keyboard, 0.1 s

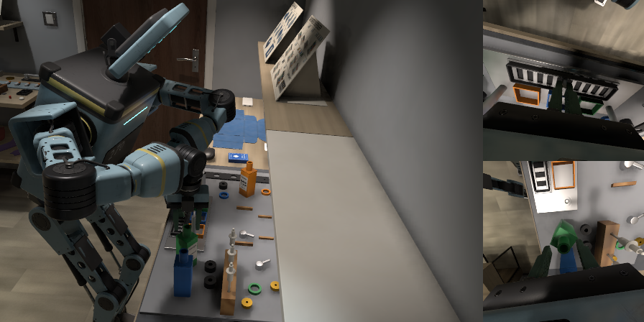R -97 673 865, 0 100 1, 99 0 13, 48. L -140 783 1074, 26 97 -1, 2 1 100, 7. Base. Camera 831, 4 47 88, 100 -8 0

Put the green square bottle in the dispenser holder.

R> f5 L> x7
